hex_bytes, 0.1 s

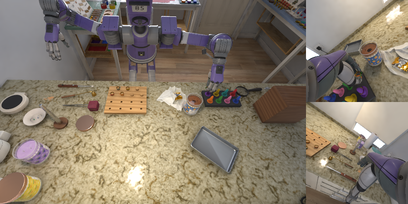R -491 487 680, 0 100 0, -7 0 -100, 96, tips 15 -12 123, 21 106 124, 4 106 125, -13 107 122. L 340 581 523, 0 100 0, 7 0 100, 14, tips 14 -32 124, 24 -61 125, 7 -62 125, -10 -43 56. Base. Camera 694, 3 82 58, 100 -4 0

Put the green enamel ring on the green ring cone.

8008008008008008000008008008008008008008008008008008008007177AF8177FF7FF759FF0800800800800800800800800800800800800800800800
